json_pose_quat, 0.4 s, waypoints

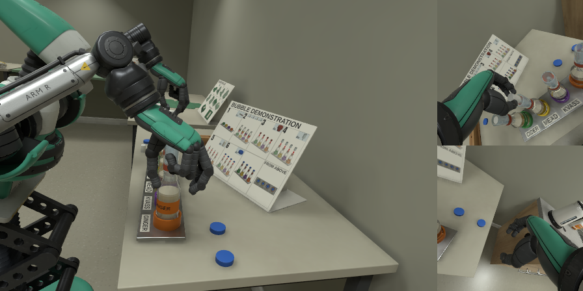R 442 -399 1019, 0 0 -100, 98 -21 0, 47, tips 15 15 124, 24 78 125, 6 78 125, -10 40 66, -21 39 59. L 464 -8 1063, 4 4 -100, -98 18 -3, 12, tips 16 -33 125, 24 -59 125, 6 -62 125, -10 -43 58, -21 -41 53. Base. Camera 385 -835 1231, 26 92 -30, 96 -24 12
{"right": {"position": [0.442, -0.399, 1.019], "rotation": [0.001, 0.777, 0.630, 0.001], "gripper": 0.047, "thumb": [0.015, 0.015, 0.124], "index": [0.024, 0.078, 0.125], "middle": [0.006, 0.078, 0.125], "ring": [-0.010, 0.040, 0.066], "little": [-0.021, 0.039, 0.059]}, "left": {"position": [0.464, -0.008, 1.063], "rotation": [0.027, -0.641, 0.767, 0.003], "gripper": 0.012, "thumb": [0.016, -0.033, 0.125], "index": [0.024, -0.059, 0.125], "middle": [0.006, -0.062, 0.125], "ring": [-0.010, -0.043, 0.058], "little": [-0.021, -0.041, 0.053]}, "base": [0.000, 0.000, 0.000]}

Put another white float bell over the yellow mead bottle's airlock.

{"right": {"gripper": 0.048, "index": [0.024, 0.079, 0.125], "middle": [0.006, 0.079, 0.125]}, "left": {"position": [0.463, -0.008, 1.045], "rotation": [0.039, -0.640, 0.767, 0.005], "gripper": 0.000, "thumb": [0.016, -0.040, 0.123], "index": [0.024, -0.057, 0.124], "middle": [0.006, -0.057, 0.123], "ring": [-0.010, -0.043, 0.057]}}
